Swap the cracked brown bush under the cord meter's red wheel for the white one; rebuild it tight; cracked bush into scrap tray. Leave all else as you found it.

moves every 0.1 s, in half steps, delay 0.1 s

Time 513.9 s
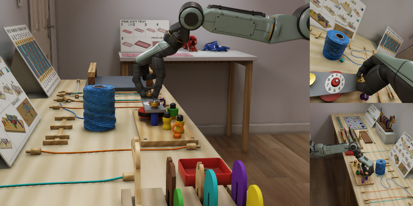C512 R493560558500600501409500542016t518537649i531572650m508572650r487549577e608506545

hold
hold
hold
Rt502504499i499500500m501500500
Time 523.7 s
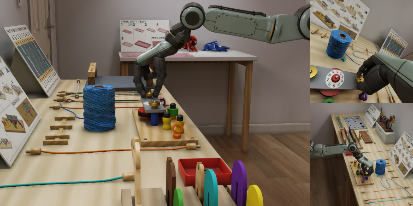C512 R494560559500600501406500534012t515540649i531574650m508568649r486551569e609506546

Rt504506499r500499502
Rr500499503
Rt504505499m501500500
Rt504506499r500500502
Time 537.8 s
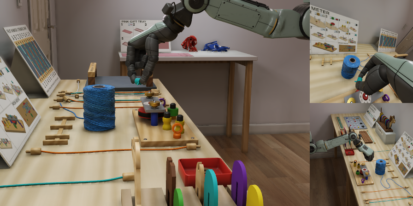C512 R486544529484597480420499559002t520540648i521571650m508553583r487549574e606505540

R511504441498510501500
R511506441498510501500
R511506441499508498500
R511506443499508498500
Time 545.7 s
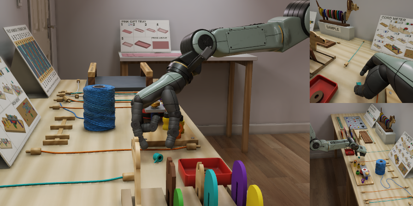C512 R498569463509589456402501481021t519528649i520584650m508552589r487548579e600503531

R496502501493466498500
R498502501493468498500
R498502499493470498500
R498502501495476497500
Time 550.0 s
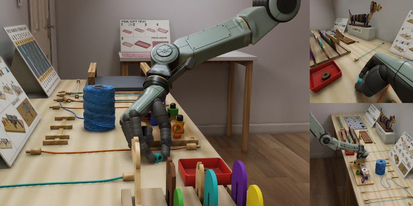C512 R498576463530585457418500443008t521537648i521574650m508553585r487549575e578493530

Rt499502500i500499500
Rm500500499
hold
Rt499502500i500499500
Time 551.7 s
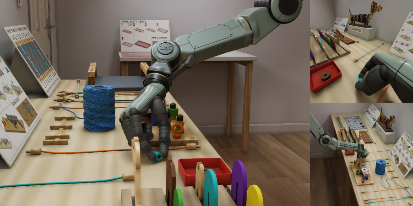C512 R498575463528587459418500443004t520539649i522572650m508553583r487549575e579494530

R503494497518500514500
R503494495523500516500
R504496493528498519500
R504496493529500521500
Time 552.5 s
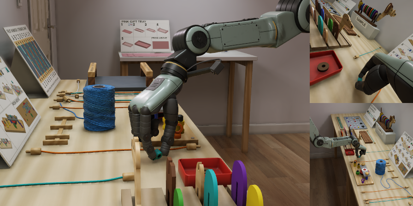C512 R498574462503600496418500443004t521540649i522573650m508553583r487549575e592499526

R507500494529500521500
R506500492531500521500
R504502493531498521500
R504502493531498521500
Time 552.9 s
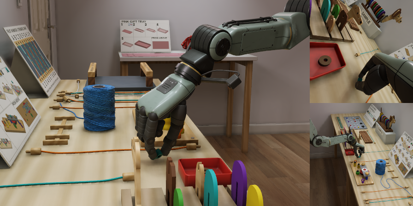C512 R499574462487597518418500443004t521540649i521572650m508553583r487549575e597500522

R505502495531500521500
R505502495529500521500
R505504495529500521500
R505504495531500521500
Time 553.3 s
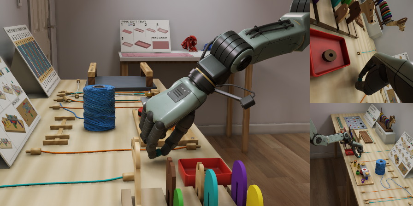C512 R499574462472588539418500442004t521540649i521572650m508553583r487549575e598499517

R505504495528500519500
R505504495526500518500
R503506495523500516500
R501506496521500515500
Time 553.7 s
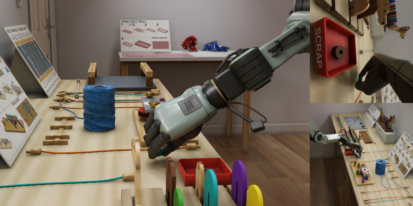C512 R499574461460573556418500442004t521540649i521572650m508553583r487549575e598497510

R501506498515500510500
R501504498510500507500
R502504499507500504500
R502504499505498503500
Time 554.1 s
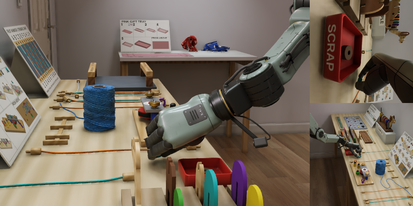C512 R499575461455563563418500442004t521540649i521572650m508553583r487549575e596493503

hold
hold
hold
hold
R499502502
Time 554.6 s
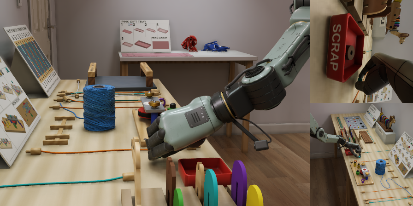C512 R499575461454562564419500442004t521540649i521572650m508553583r487549575e595492502

hold
R500504500
hold
R500502500
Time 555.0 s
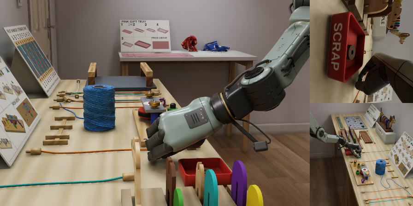C512 R499576461454562564419500442004t521540649i521572650m508553583r487549575e595492502

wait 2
Ri500497499
Rt500501500i500499500
Rt500499500i500501500
hold
Rt500499500i500501500
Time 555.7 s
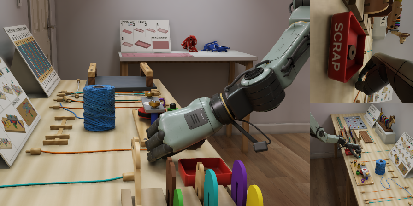C512 R499576461454562564419500442004t521539649i521573650m508553583r487549575e595492501

Rt500499500i500501500
Rt500497500i499503500
Rt500493500i499507500m500500502r500500502
Rt500493500i499508500m500500503r500499503
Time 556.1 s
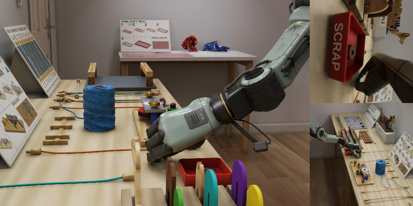C512 R499576461454562564419500442008t520537649i521575650m508553583r487549575e595492501

Rt499495500r500499504
Rm499500503
Rr500500502
Rm500500502
Rm500500502
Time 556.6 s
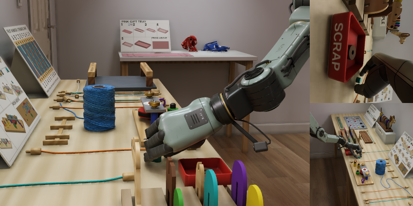C512 R499576461454562564419500442017t520531649i520582650m508553587r487548579e595492501

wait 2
R499496502498500499500
R499492502495500495500
R497488505492498494500
R495486504490496493500
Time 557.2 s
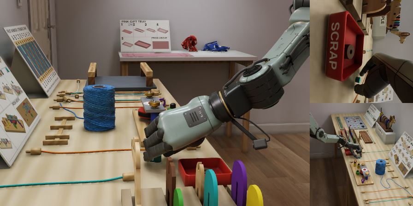C512 R499575461455564563419500442018t520531649i520582650m508552589r487549579e596493503

R497490505489492489500
R497492505486486487500
R499494504483484484500
R498494507482484480500
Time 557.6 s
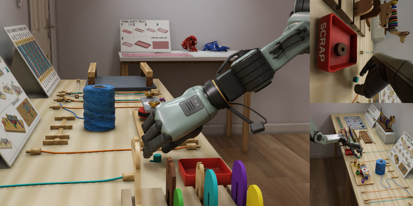C512 R498573461457571555422501438018t519531649i520582650m508552589r487549579e599498512

R498494507480482481500
R497496505480482481500
R497494505480482481500
R497494505480482481500
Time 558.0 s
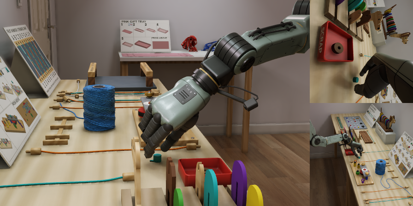C512 R498572462463585537432502426018t519531649i520582650m508552589r487549579e601501520

R495496505482482480500
R495498505484480481500
R497500505486478481500
R497500505490476480500
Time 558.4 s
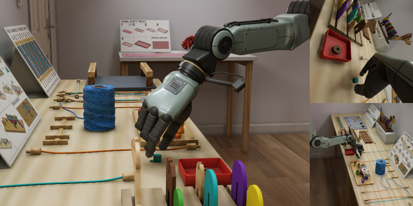C512 R498572462471594520444500417018t519531649i520582650m508552589r487549579e599501524

R497500503493474481500
R497500503493474481500
R497500503493474481500
R497500503493474481500
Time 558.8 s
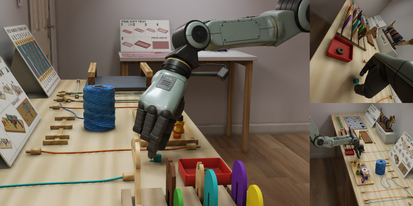C512 R498572462482598509462501408018t519531649i520582650m508552589r487549579e591499525

R499502502493476483500
R498502501496478485500
R498502501496480487500
R497500503497484488500
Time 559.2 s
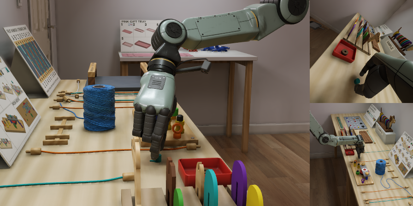C512 R498572462493600502480500402018t519531649i520582650m508552589r487549580e580493524

R499504502498488492500
R498504501498490494500
R500502500
hold
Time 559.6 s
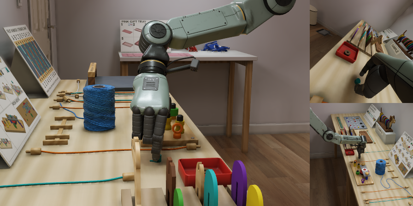C512 R498573462499600499491499400018t519531649i520582650m508552589r487549580e572488522

hold
hold
R500504500
R500508500
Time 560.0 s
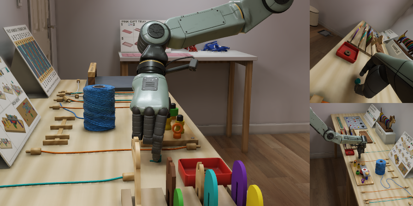C512 R498573462500600499491499400018t519531649i520582650m508552589r487549579e571487522

R500510500
R502510499
R502508499
R502506499
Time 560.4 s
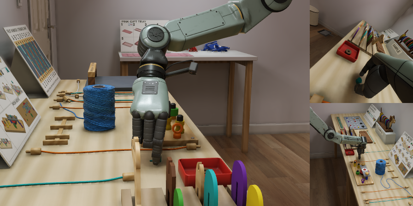C512 R498575462500600499491499400018t519531649i520582650m508552589r487549579e570486522

hold
hold
Rt500504500i500496500
Rt500506500i500494500
hold
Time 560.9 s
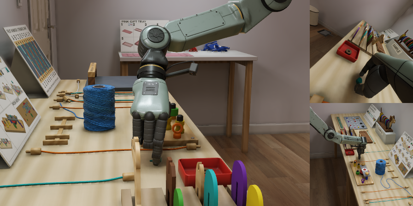C512 R498576462500600499491499400016t519532649i520581650m508552589r487549579e570486522

R501504502t500505500i501493500
Rt500505500i501493500
Rt500501499i501496499
Rt500504499i501493498m500500498r500500498
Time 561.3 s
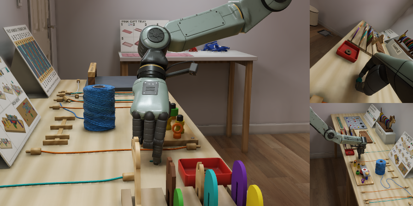C512 R498575462499600499491499400006t520539649i521575651m508553589r487549579e570486522

Rt500504499i501494498m500500496r500500496
R501504502498500501500
R501502504492500500500m500500496r500500497
R502502506490500501500m500500497r500501497
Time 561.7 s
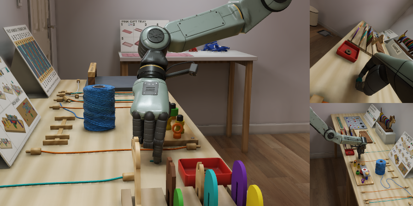C512 R498576462499600497491497400004t520539648i521572650m508553586r487549576e570486522

Rm500500497
hold
hold
hold
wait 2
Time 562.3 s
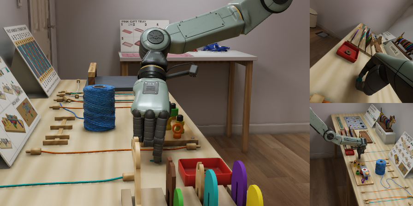C512 R498575462499600494491494401004t520540648i521573650m508553583r487550573e571487523

hold
R502502499
R502500499
R502496499
R500492500
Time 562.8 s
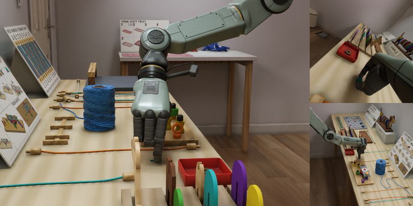C512 R498575462499600494491494401004t519540648i521573650m508553583r487550573e571487523

R500488500
R500486500
R500486500
R500488500
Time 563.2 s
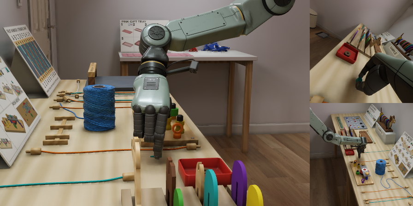C512 R498573462499600494491494401004t519540649i521573650m508553583r487550573e572488524

R500492500
R500494500
R500496500
hold
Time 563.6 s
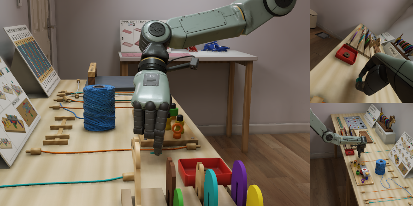C512 R498571462499600494491494401004t519540649i521573650m508553583r487550573e573489524

hold
R499490502
R499480504500504500500
R499474504500506500500t501504499
R500470506500506500500
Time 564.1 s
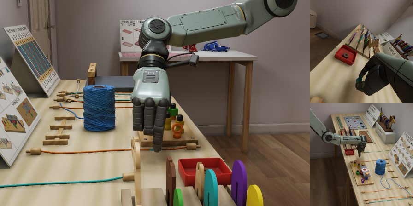C512 R498569462499600494491494401004t519540649i521573650m508553583r487550573e575490525

R500464506500508500500
R498458507500510500500
R498454509499512498500
R498452515499514498500
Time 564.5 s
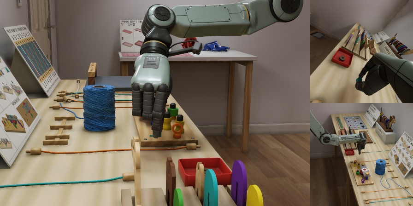C512 R498561464498600494484494402004t520540648i521573650m508553583r487550573e579493527

R499464527500518500500
R499480540500526500500
R499492550500530500500
R499496554500530500500
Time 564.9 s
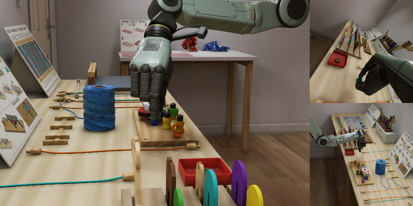C512 R497553470498600494469493405004t520540648i521573650m508553583r487550573e585497530

R497496557502530499500
R497496557502530499500
R499498556500530500500
R501500556500530500500
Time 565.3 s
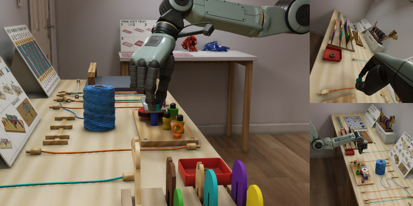C512 R497551483496600495447493415004t520540648i521573650m508553583r487550573e593501535

R499498556502530499500
R497496555502530499500
R497496555500530500500
R499496556500530500500
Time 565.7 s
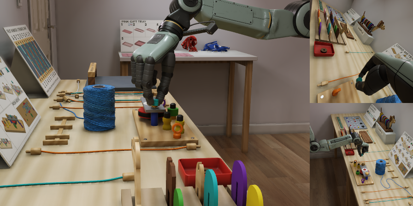C512 R496551495496600495429494430004t520540648i521573650m508553583r487550573e601504539

R499494556502530501500
R499494554502530501500
R499496554502530499500
R499498556502530499500
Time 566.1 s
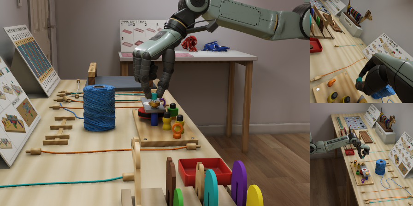C512 R496549508494600496414493449004t520540648i521573650m508553583r487550573e607506541

R497494557502530499500
R497494555502530499500
R499496554500530500500
R499498556500528500500
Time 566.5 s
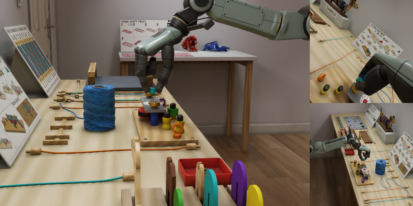C512 R495548521494600498405494470004t520540648i521573650m508553583r487550573e611506543

R500504554502524499500
R502510551502520499500
R500514546502516501500
R501516539502514501500
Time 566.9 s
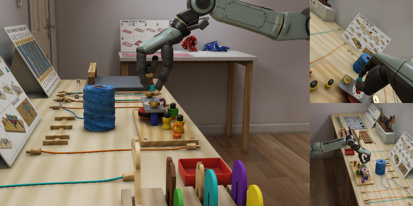C512 R495549533494600499401494489004t520540648i521573650m508553583r487550573e613507544

R501520527502510499500
R499522513
R497520505
R498518501
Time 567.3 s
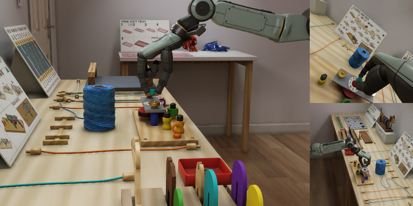C512 R496554539494600500400494496004t520540648i521573650m508553583r487550573e614507544

R500510500
hold
hold
hold
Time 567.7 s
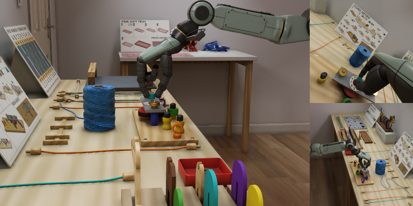C512 R495556539494600501400494496004t520540648i521573650m508553583r487550573e615507544

R500504500
R500512500e500510500
R500516500e500518500
R500510500
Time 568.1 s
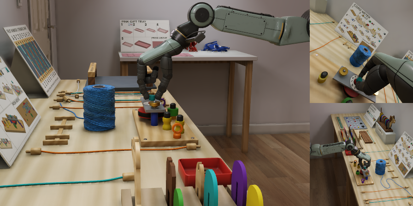C512 R495557539494600501400494496004t520540648i521573650m508553583r487550573e615508544

hold
hold
hold
R500502500
R500506500e500508500
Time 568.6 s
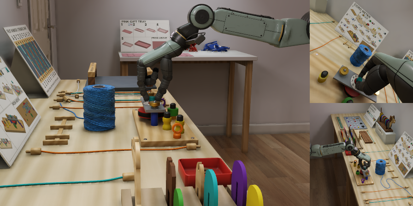C512 R495558539494600501400494496004t520540648i521573650m508553583r487550573e615509544

R500510500
R500508500
hold
hold
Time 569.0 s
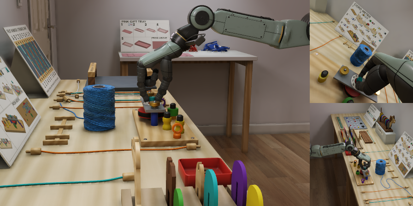C512 R495559539494600501400494496004t520540648i521572650m508553583r487550573e614510544

Rt501503500i500498500
Rt500501500i500499500
Rt500499500i500501500
hold
Rt500496500i499503500m500500502r500499502
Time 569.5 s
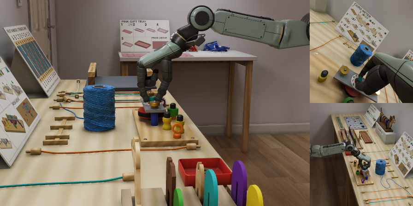C512 R495559539494600501400494496004t520540649i522573650m508553583r487550573e614510544

Rt500495500i499505500m500500503r500499503
Rt500495500m500500504r500499504
Ri499503500m499500503r500500503
Rm499500503r500500502
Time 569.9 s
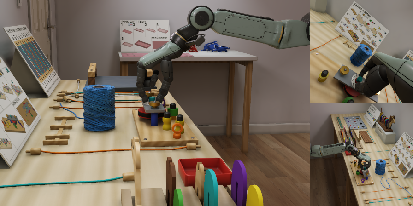C512 R495560539494600501400494496009t520536648i521577650m509553585r487549575e614510544

Rr500500502
hold
hold
Rm500500501
hold
hold
hold
Rr500500501
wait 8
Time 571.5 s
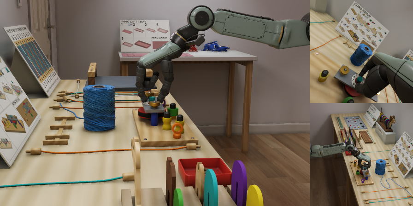C512 R495560539494600501400494496013t519534648i521579650m508553589r487548580e614510544

hold
hold
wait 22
R500500500
R500496500
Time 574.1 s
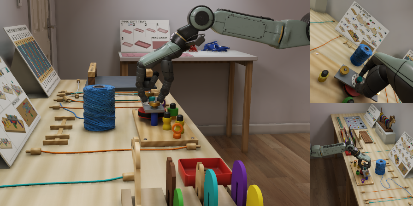C512 R495560539494600501400494496013t519534648i521579650m508553589r487548580e614510544

R500490500
R500486500
R499486498
R499484498
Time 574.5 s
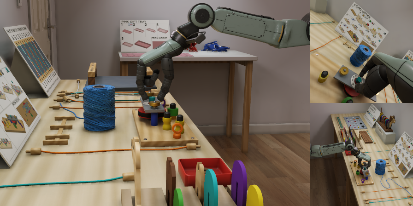C512 R496558539494600501400494496013t519534648i520579650m508553589r487548580e615510544

R506488500
R515494500
R516496500
R516498500
